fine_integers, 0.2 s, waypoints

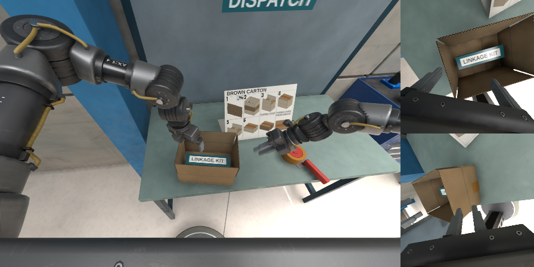R 451 -246 1060, 5 60 -80, -7 -80 -60, 22. L 473 46 1092, 12 -14 -98, -54 -84 5, 110. Base. Head 0 52. Camera 126 0 1588, 62 0 -78, 0 -100 0
45062,-24622,106020,-24959,1118,-335,2219,47295,4592,109154,29145,-8424,2287,11000,0,0,0,-4,8990

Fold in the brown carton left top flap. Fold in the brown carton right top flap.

44620,-23330,103741,-24178,1068,-395,39,47135,6035,109135,30157,-5798,2066,11000,0,-3,-2,0,8986
